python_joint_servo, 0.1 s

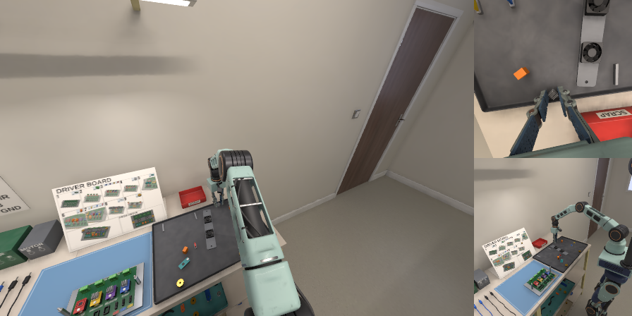R joints 13 64 7 62 -8 55 -11, 665 -104 31, 0 0 -100, -10 99 0, 25. Torso joints 441. Base. Camera 1 96 742, 78 -38 -51, -44 -90 0
arm.servo_j([0.226, 1.115, 0.126, 1.076, -0.140, 0.955, -0.191])
arm.gripper.move(0.025)
torso.move(0.441)
base.move(0.000, 0.000, 0.000)

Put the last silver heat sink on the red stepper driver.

arm.gripper.move(0.000)
